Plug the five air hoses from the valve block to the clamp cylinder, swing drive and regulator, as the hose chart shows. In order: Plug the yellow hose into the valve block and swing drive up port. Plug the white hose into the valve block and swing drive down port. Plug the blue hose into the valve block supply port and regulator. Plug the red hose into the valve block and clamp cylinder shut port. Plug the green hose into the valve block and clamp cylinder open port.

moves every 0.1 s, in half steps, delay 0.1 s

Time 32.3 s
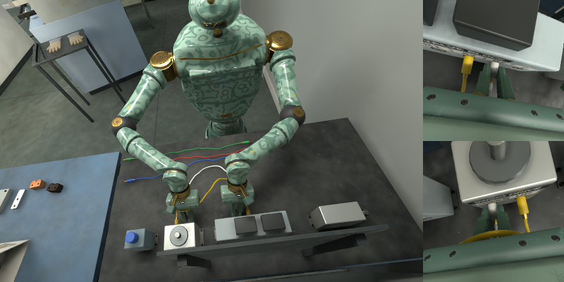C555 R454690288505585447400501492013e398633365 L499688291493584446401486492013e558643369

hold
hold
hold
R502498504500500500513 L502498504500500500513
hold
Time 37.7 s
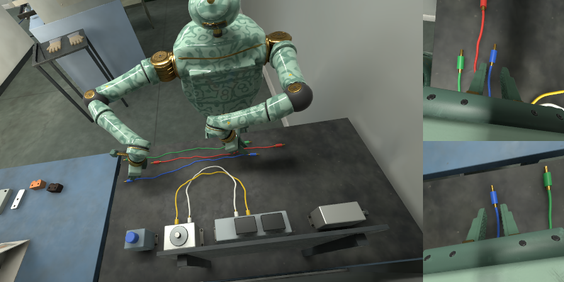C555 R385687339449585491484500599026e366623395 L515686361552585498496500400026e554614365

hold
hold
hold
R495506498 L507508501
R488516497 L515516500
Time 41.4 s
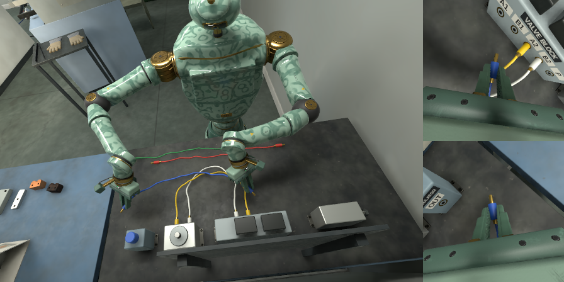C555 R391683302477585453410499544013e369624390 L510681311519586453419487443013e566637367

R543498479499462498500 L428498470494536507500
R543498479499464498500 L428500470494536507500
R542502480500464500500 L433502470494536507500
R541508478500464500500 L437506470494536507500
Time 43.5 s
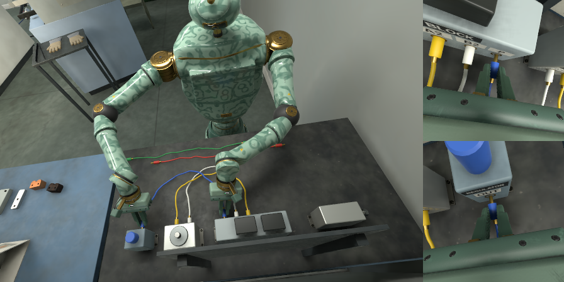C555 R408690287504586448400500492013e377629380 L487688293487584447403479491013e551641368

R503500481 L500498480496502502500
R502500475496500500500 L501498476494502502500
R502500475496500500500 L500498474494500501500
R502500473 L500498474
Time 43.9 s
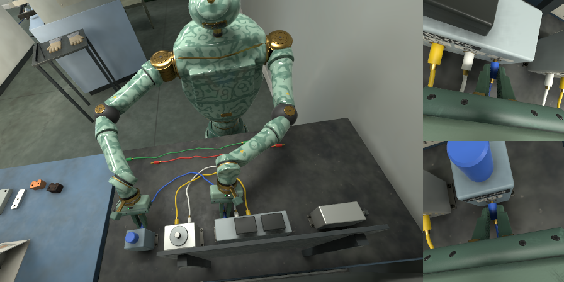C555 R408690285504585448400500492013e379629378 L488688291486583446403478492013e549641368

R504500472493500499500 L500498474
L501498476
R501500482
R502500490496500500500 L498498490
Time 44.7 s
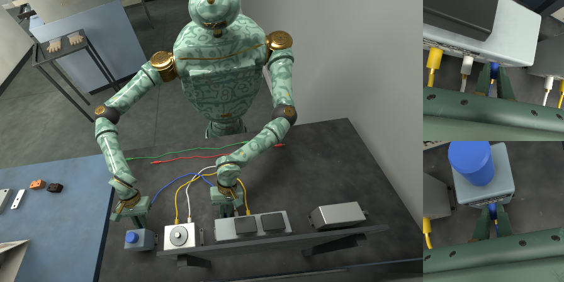C555 R408690284504585447400500492013e378629378 L488688290486583446403479492013e550641368

Re498492501
hold
hold
R499498503500500500500 L499498503500500500500
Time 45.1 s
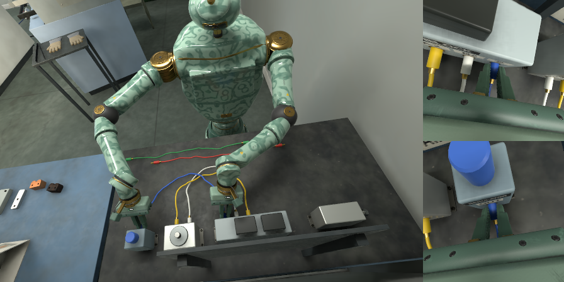C555 R408690284504585447400500492013e378628378 L488688290487583445403479491013e550641368

hold
hold
R500498504 L500498504
R501498502 L501498502
hold
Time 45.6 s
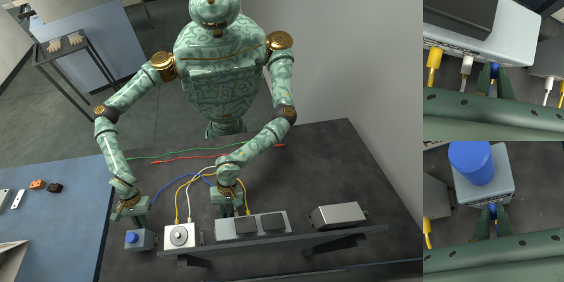C555 R408690284504585447400500492013e378628378 L488688290487583445403479491013e549641368

hold
R499498503
R499498503500500500512 L499498503500500500513
hold
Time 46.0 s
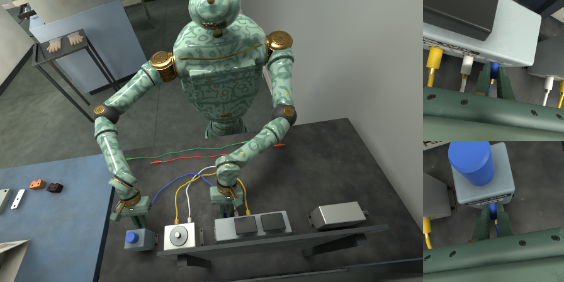C555 R408690284504585447400500492025e378628378 L488688290487583445403479491026e549641368

hold
R501494506 L501494506
R501488513 L501488513501502502500
R500480520502502499500 L508480523501498502500
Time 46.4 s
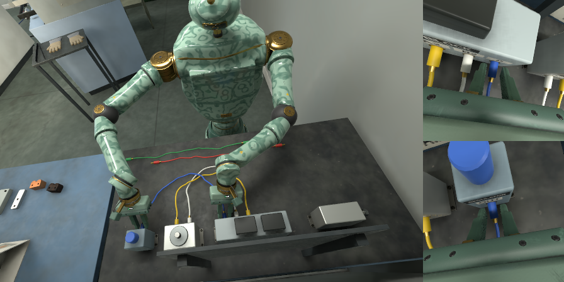C555 R408689285504585447400500492025e378628379 L487687291486583446403479492026e550641368

R499474529502508499500 L515474531502492499500
R501472539500516500500 L523474540504486498500
R502476547500522500500 L532478549503478497500
R502484551500528500500 L543484556503470497500
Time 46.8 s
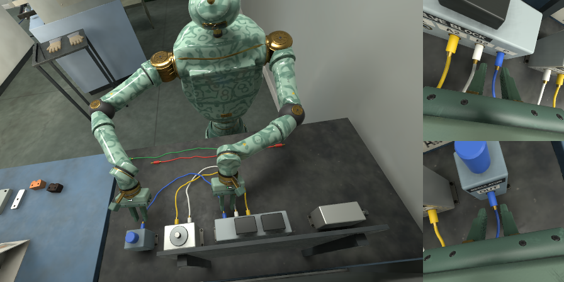C555 R408684292500585447400500500025e374626382 L491682298491584446404479484026e556640367

R502490556500534500500 L549492560505464496500
R503496558500538500500 L550496561507462495500
R505496559502540499500 L551496563507462495500
R503496559502538499500 L551496563507462495500
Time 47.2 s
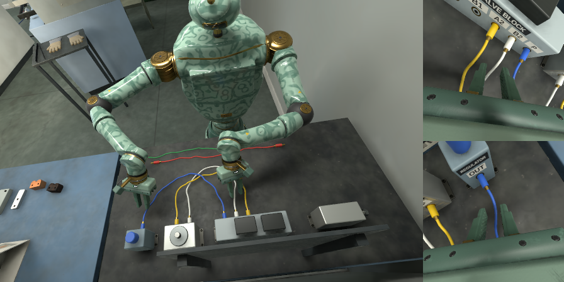C555 R409682305485585449404500529025e371624387 L503680313508585449412482456026e565640368

R504496561502538499500 L553498562506460493500
R504498561502538499500 L551498563506460493500
R503498559501538502500 L551496563505462496500
R506498560501540502500 L551498565505462496500
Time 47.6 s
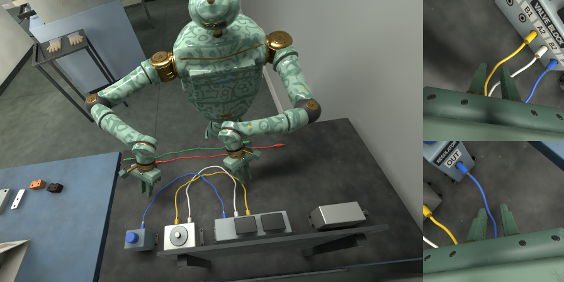C555 R409681317474585455414501551025e370623388 L512680324522586455425486435026e569637368

R507502562502540499500e508488488 L551502565507460495500
R507506562502538499500 L550504566508460494500
R504508561502538499500 L549506564507460495500
R506510560502538499500 L549508564507460495500
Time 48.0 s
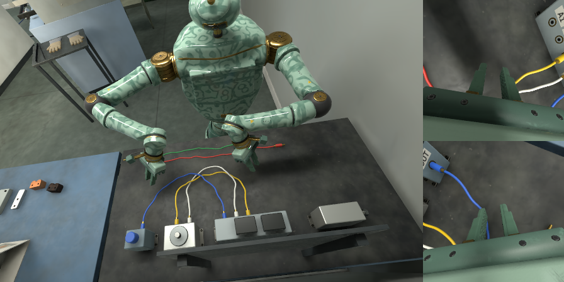C555 R411682330462585464432501573025e371622386 L523681338536587466446490417026e574628367

R507512562503540501500 L550508566507460495500
R507512562503540501500 L548508567507460495500
R507512562502538499500 L548510567507462495500
R508512564502538499500 L547510569507460495500
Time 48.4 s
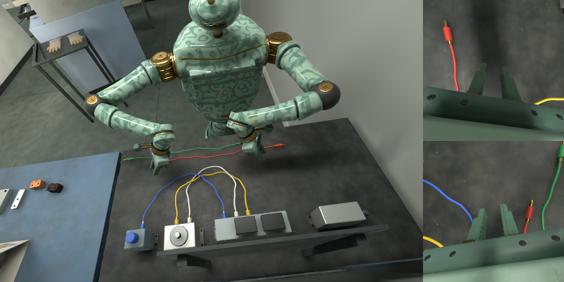C555 R412684343453585476456501590025e373620383 L533683352546587481471494404026e578619368

R508510564503538501500 L546508567507460495500
R507510558503536501500 L544508562505464496500e519486509
R506510550500532500500 L537506556505468496500e524494510
R505508542500526500500 L527504543505476496500
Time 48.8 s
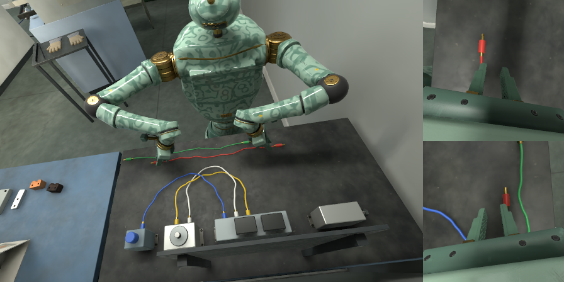C555 R414686355449585490481501598025e375618380 L543685365551586497498498400026e582614370

R504504529502516499500 L518504527504484498500
R502502514503508501500 L509502516502490499500
L505500507
hold
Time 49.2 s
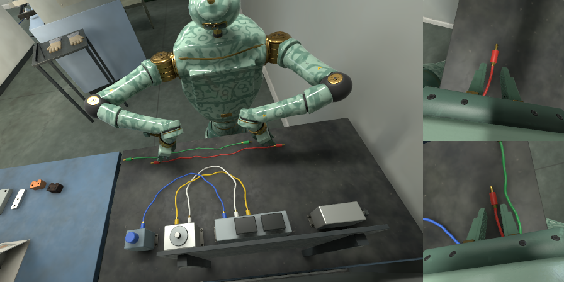C555 R414687361448585495492500600025e377617379 L546686371552585504509500400026e585614371

hold
L501500502
R494506501 L507506501
R487516499 L516516502
R476528499 L525530502500502500500
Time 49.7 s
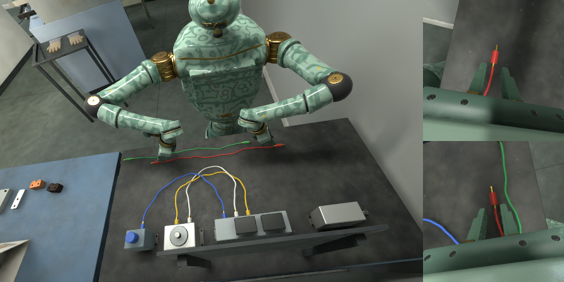C555 R413689360448585496492500600025e376618380 L548687371552585504509500400026e587615372

R469536498 L533540501
R471538499 L531540502500502500500
R480532500 L522534501
R492522501 L512524502
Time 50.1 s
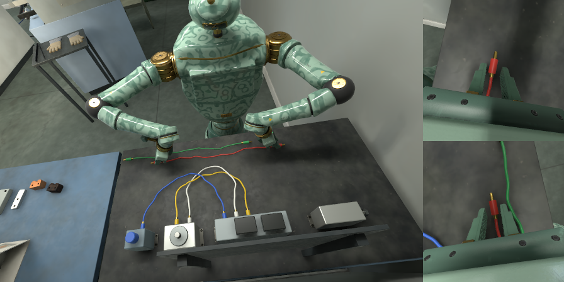C555 R408695360448585496492500600025e373622383 L553694371552585504508500400026e591620374

R498512501499500498500 L503512501
R500506500 L500504500
hold
hold
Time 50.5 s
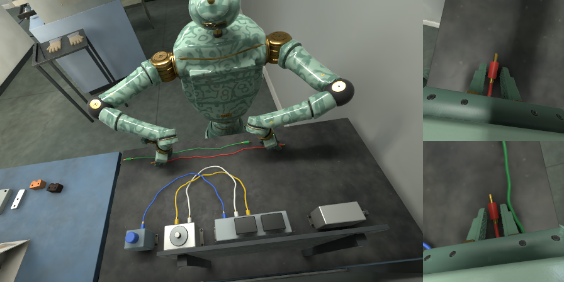C555 R407699360448585496492500600025e373624384 L555698371552585504507500400026e592623374

R500500500500500500475 L499500503500500500474
hold
hold
hold
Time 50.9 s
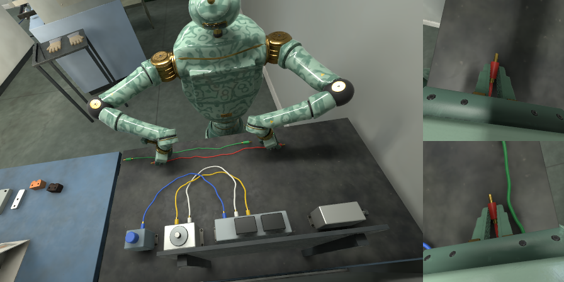C555 R407699360448585496492500600013e373624384 L555698371552585503507500400013e592623374

L500500500
R501492497 L500492496500502500500
R506484489500496500500 L503484488500504500500
R519474468497490499500 L508476468500510500500
R532470447497482497500 L514470446500518500500e515494509
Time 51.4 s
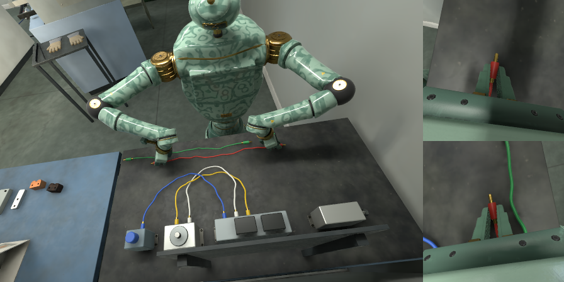C555 R408697358448585495490500599013e373624384 L555696369552585502505500400013e593622374

R542472426496474495500 L518470425500526500500
R553474410495470493500 L521472411500530500500
R555474405495468493500 L523474406500532500500
R557474404493468494500 L522474404498532501500
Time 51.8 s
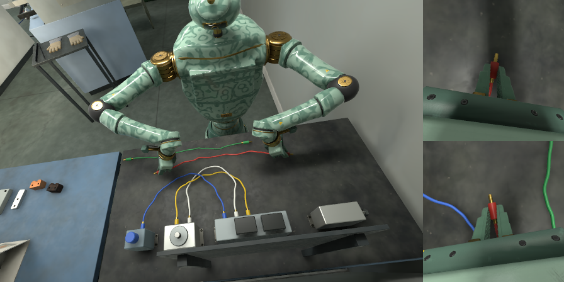C555 R419690338455587481468504595013e380622376 L559689349551585492483501402013e597622377

R556474407493468494500 L520474404498532501500
R556474407493468494500 L522474404498532501500
R559476410492468492500 L523476410497534499500e508530508
R566480420492466492500 L523478421497534499500
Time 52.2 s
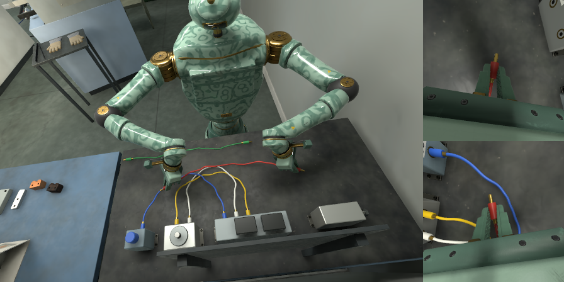C555 R431685318464588468447509585013e389623369 L564683329548585480460501408013e598627378

R580484442493466494500 L524484440498532501500
R594490465493468494500 L528490458498532501500
R604494484493468494500 L533496475498532501500
R611498494495468493500 L532498484498532501500
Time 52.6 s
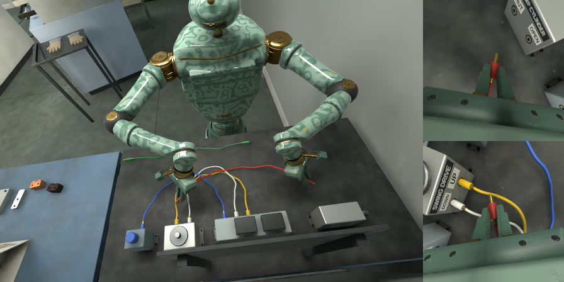C555 R447683309475588459431514571013e396625364 L569681319543585470442501419013e601630381

R614500497495468493500 L532500489498534501500
R616498497494468492500 L532500489498534501500
R616498497494466492500 L532500489500532500500
R614498497495466493500 L530498489500532500500
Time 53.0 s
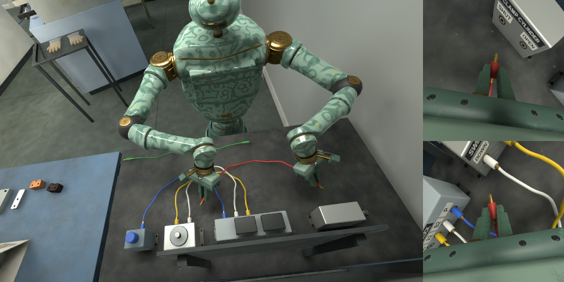C555 R472683307490587452417519552013e409628359 L577681316534585460424500436013e609633388

R614498497495468493500 L530500489500532500500
R615498499494468492500 L532498489499532503500
R613500500492468492500 L533500490499530503500
R613498500492468492500 L531498491500532500500
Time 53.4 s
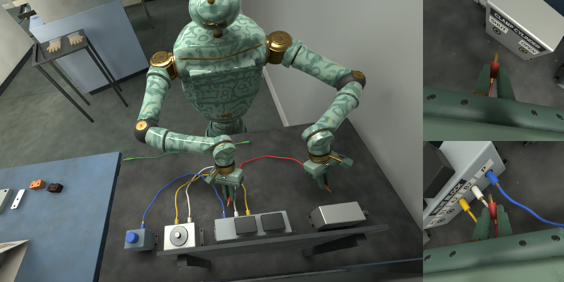C555 R496683306506585448408524530013e423631356 L584681313523585453411500455013e615633395

R613498500495468493500 L530500489500532500500
R610504497495468493500 L530504489500530500500
R600516495495468493500 L529516486500530500500
R585526490495472493500 L523526482498528501500
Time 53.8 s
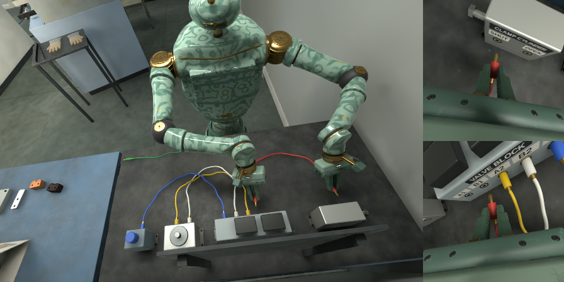C555 R521684305521583449404529507013e439634356 L590682310512585449403501477013e619633401

R558528488495480493500 L515530485498522501500
R535524490496486495500 L509524490500514500500
R514514496 L502514495500506500500
R503504501499498498500
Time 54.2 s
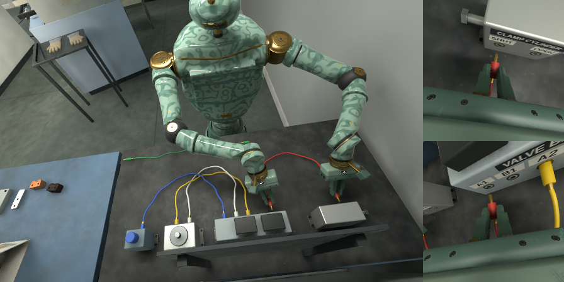C555 R532689302531581450405532493013e449638358 L593688307505585448400500491013e619636402

R498500501
hold
L501498502
hold
hold
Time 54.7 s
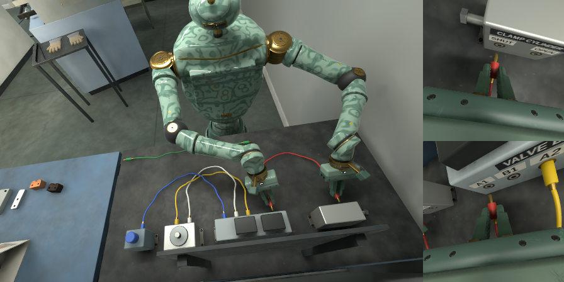C555 R532689302532581450406532492013e449639358 L593688307505585448400500491013e619636402

R499498494 L499496494
R499500487 L498494486
R500500485 L497496484
R501498487 L498498486
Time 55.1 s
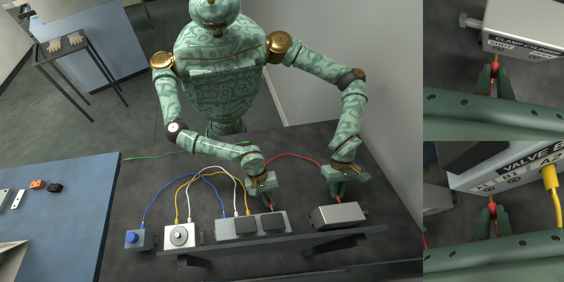C555 R532690300532581450406532492013e449639358 L593688305505585448400500491013e619636401

R501498491 L501498491
R501498493 L501498493
R501498491 L501498491
R501498491 L500498489
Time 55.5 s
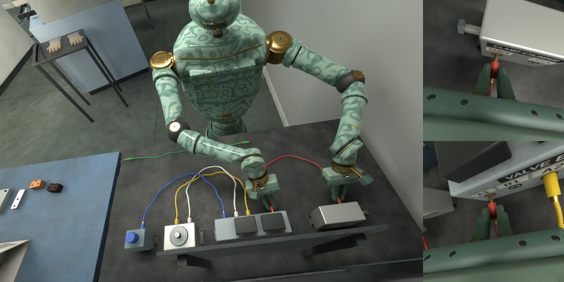C555 R532689298532581450406532492013e451638359 L593688303505585448400500491013e617636399

R500498485 L501498487
R500498480497500499500 L500498480
R502500475496500500500 L502498475496500500500
R502500475494500501500 L502498475493500499500
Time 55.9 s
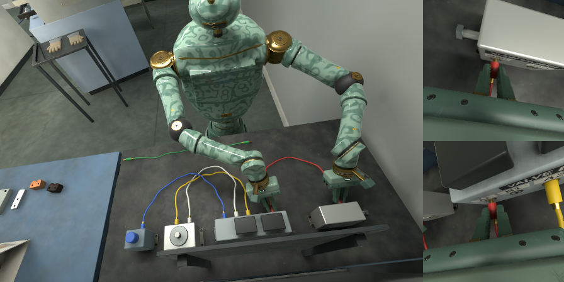C555 R532689296531581450406532492013e454638359 L594688300505586448400500491013e615637396

R502500473493500499500 L502498473
R502500473 L502498473
L502498480
L501498482494500501500
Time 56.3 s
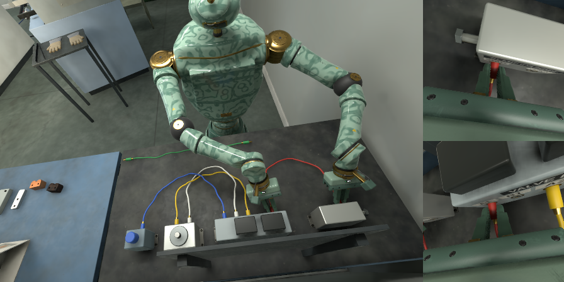C555 R532689294532581450406532491013e455638359 L594688299505585448400501491013e614637396

R502498488 L500498489496500500500
R499498498497500499500 L499498498498500501500
R499498503500500500500 L499496503
R499498507 L499496507500500500500
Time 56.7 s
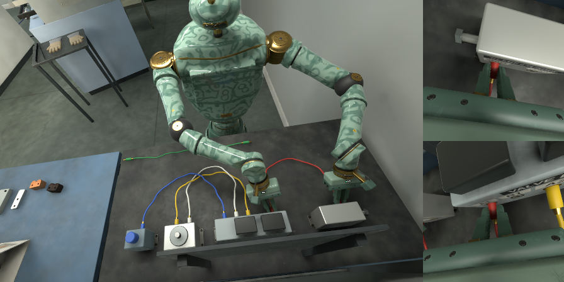C555 R532690294532580450406532491013e453638359 L594688299505585448400500491013e615637396

hold
hold
R499496503 B500500500
hold
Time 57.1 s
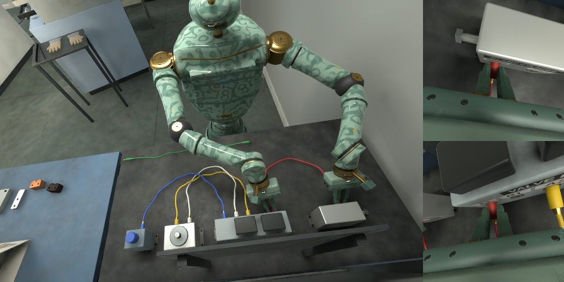C555 R532690294532581450406532492013e453638359 L594688299505585448400500491013e615637396

hold
hold
R499496503499500498513 L498496505500502500513
hold
hold
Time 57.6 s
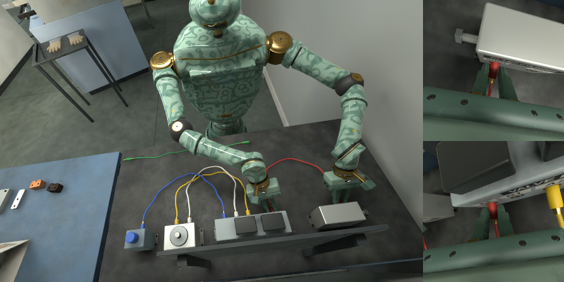C555 R532689294532580450406532492026e453638359 L593687299505585448400500492026e615637396

R496496506 L500496504
R494490511 L500488511501498502500
R483480520501504502500 L493478520500496500500
R468474527503508501500 L486474528500494500500
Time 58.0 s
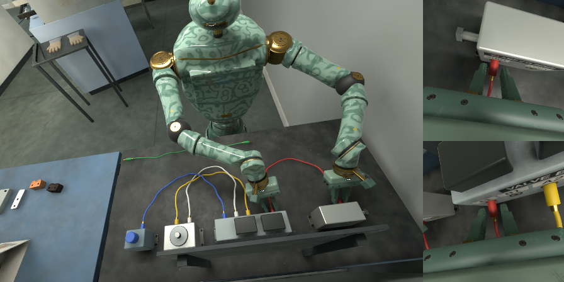C555 R532688296532580450406532492026e451638358 L594686300504585448400500492026e616636397

R448476531503512501500 L475476534500488500500
R429480537503518503500 L463478542500480500500
R412488539504524505500 L454484546500474500500
R402492541505528507500 L449492548500472500500
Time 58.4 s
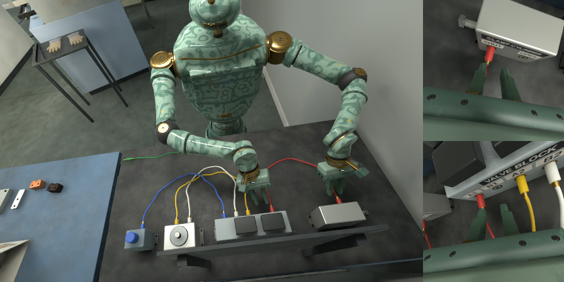C555 R521684302526581448405531501026e439636356 L588681308509585448402500482026e618634400

R396496542505530507500 L446498547502472499500
R396498542507530506500e427480503 L446498547502470499500
R397498544507530506500 L444498548500470500500
R397498544508530508500 L444496548499470498500
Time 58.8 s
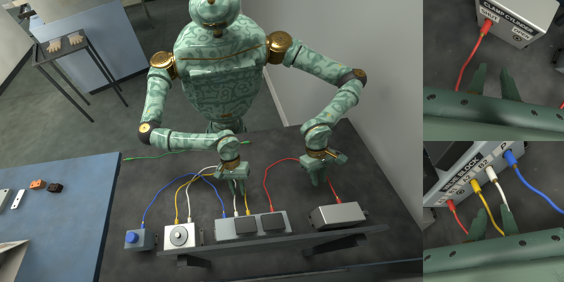C555 R500682312512584447406528522026e423634356 L577680318520585451408500462026e617634397

R397498544508530508500 L442498548502470499500
R397498544505530507500 L444498548502470499500
R395498544505530507500 L443498550502468499500
R395498544508530508500 L443496550502468499500
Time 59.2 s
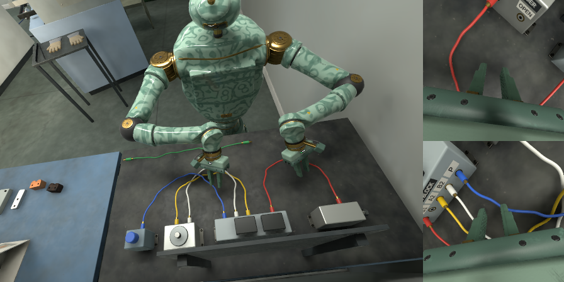C555 R475682322496586449414523545026e404629360 L564680330531585458420499440026e609632388

R395498544508532508500 L442498548502470499500
R396500546505532507500 L442500548500470500500
R398502546505530507500 L443502550500470500500
R396506546508530508500 L443502550502470499500
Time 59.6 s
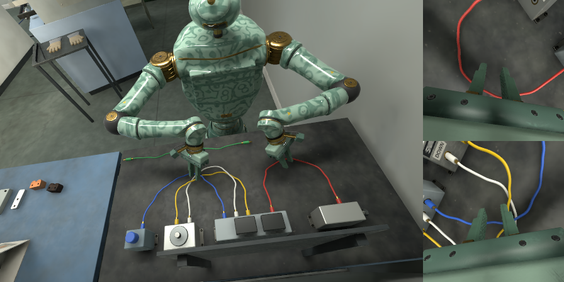C555 R456681331483587454424518562026e394625365 L553680339539585464433499426026e601628380

R395508544508530508500 L443504550502470499500
R396508546505532507500 L445506549502470499500
R397508548505532507500 L446508551502468499500
R398508547505530507500 L443506550500468500500
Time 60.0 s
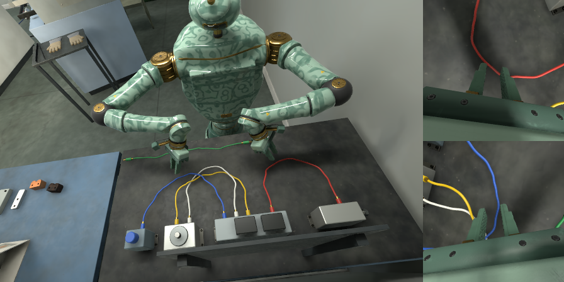C555 R433683341470588462439513578026e380622376 L541681350546585474451500413026e587619371

R396510546507530506500 L441506551500470500500
R396510546507530506500 L443508550502470499500
R398508547506530508500 L443508550502470499500
R399508549506530508500 L443506550501472502500e433494491
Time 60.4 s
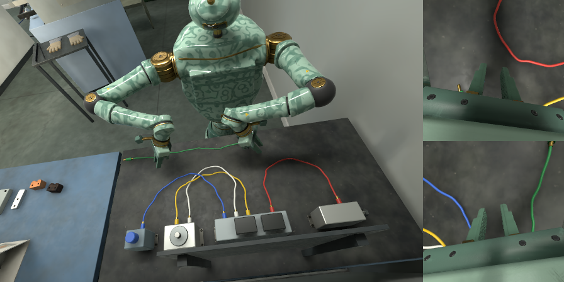C555 R409685352459588475459507591026e365622395 L527684362551585487476500403026e565611365

R399508549505530507500 L443506550501472502500e435500495
R398506547505530507500 L443508550500470500500
R409506543504528505500 L448508546500472500500
R422506537504524505500 L457506538501478502500
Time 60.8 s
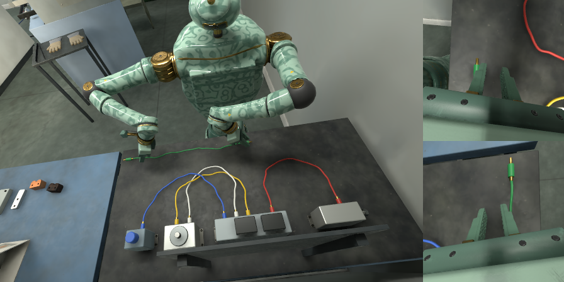C555 R388687363451586488480502598026e358622413 L515685373553585498498500400026e550611365

R444504528502518506500 L470504528501484502500
R465500519502512504500 L479502518501490502500
R482500510 L489500509500494500500
L497500503500498500500
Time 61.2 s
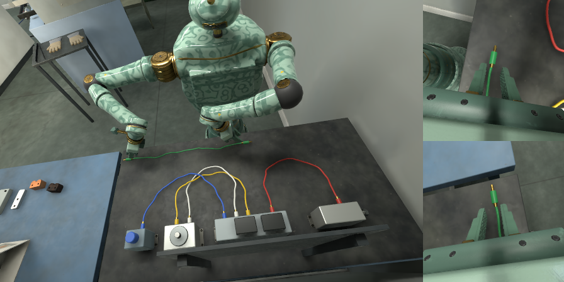C555 R377687368448585495491500600026e357621419 L509686378552585504508500400026e546611365

hold
hold
R500498500
hold
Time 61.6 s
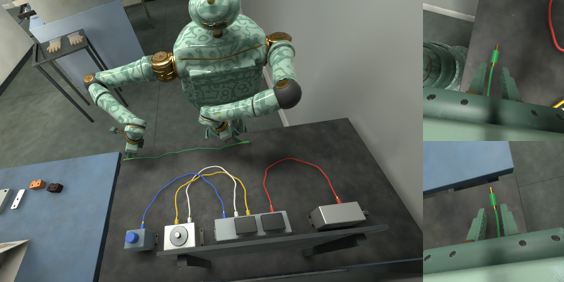C555 R377688368448585496492500600026e357621420 L509686378552585505509500400026e545611365

R498502501 L503502501
R493508499 L509508501
R486518497 L520520500
R477532497 L531534502500502500500
R473538498 L536540502e531538496
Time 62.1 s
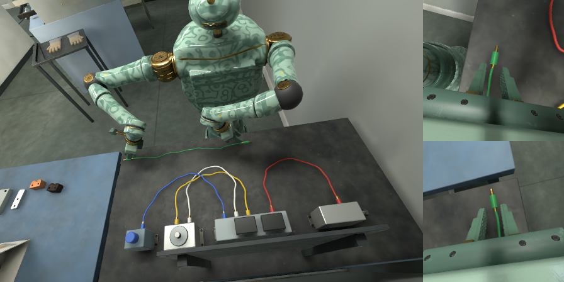C555 R374691367448585496492500600026e357622420 L512689378552585505509500400026e549614365

R476536499 L529538503500502500500
R485528500500498500500 L518532501
R494520501 L509522501
R500512500 L503510501
